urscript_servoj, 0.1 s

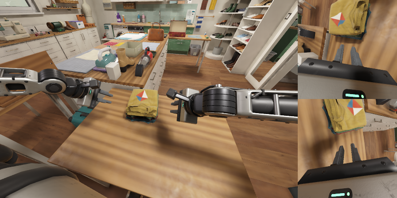R joints 95 29 -102 121 51 -56 1, 431 27 968, 49 45 -75, 80 12 59, 22. L joints 32 107 -49 133 81 -28 -51, 387 330 967, 60 -28 -75, -79 -12 -60, 22. Torso joints 405. Base. Head 20 42. Camera 119 28 1285, 70 25 -67, 34 -94 0
servoj([1.6564, 0.5048, -1.7840, 2.1184, 0.8873, -0.9796, 0.0257]) # right
rq_move(204) # right
servoj([0.5643, 1.8671, -0.8621, 2.3153, 1.4139, -0.4813, -0.8895]) # left
rq_move(203) # left
set_torso([0.405])
set_base([0.000, 0.000, 0.0000])
set_head([0.3487, 0.7354])

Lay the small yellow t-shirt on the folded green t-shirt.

servoj([1.7166, 0.5291, -1.7690, 2.0953, 1.0487, -0.9542, -0.0523]) # right
servoj([0.5510, 1.8864, -0.7668, 2.2704, 1.6501, -0.5696, -1.0512]) # left
set_torso([0.404])
set_base([0.000, 0.000, -0.0007])
